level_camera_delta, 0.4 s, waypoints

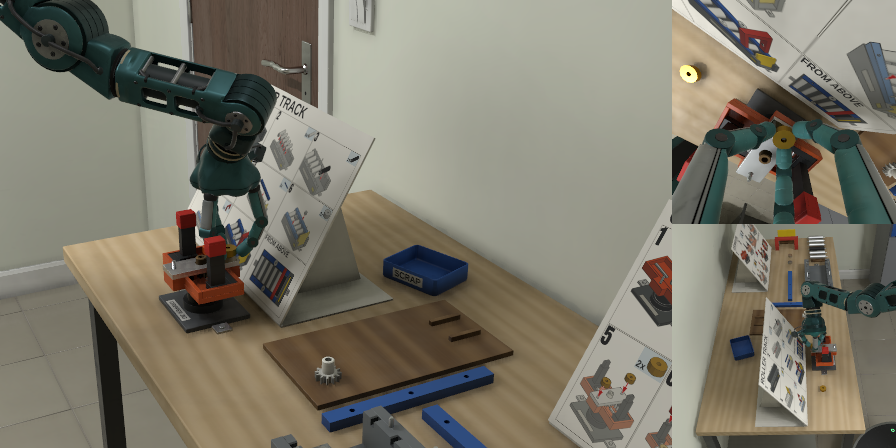R -153 552 1243, 0 100 0, 56 0 -83, 23, tips 0 -20 152, 17 10 153, -17 10 152. Base. Camera 646, 0 38 92, 100 -1 0

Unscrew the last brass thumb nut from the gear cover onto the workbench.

R500501499499569500508t500497500i503502500m497502500 B500500500
